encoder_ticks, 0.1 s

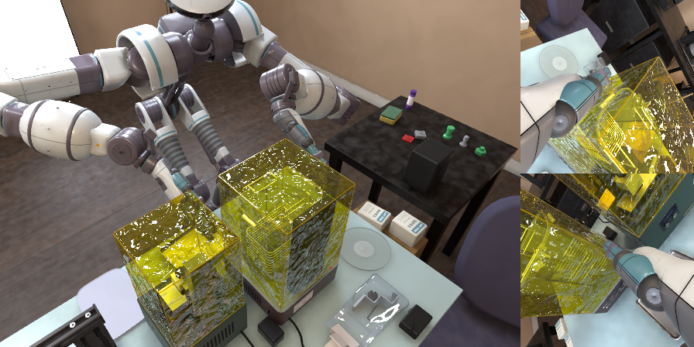R joints 75 100 -47 138 72 -26 130, 602 -289 215, 35 88 -30, 69 -47 -56, 34, tips 73 128 92, 38 174 124, 6 190 126. L joints 102 17 -54 116 38 -89 154, 748 -182 311, 35 -88 -31, -66 -47 59, 34, tips 72 -128 92, 37 -174 124, 6 -190 126. Torso joints 287. Camera 1220 -683 934, -55 49 -68, 66 75 1
2897,3191,1514,3616,2869,1758,3528,34,73,128,92,38,174,124,6,190,126,3211,2242,1438,3366,2482,1038,3797,34,72,-128,92,37,-174,124,6,-190,126,287

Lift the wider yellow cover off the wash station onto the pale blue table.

2906,3094,1595,3547,2953,1630,3466,34,73,128,92,38,177,120,6,189,126,3204,2241,1428,3358,2451,1063,3788,34,72,-128,92,38,-177,120,7,-189,126,287
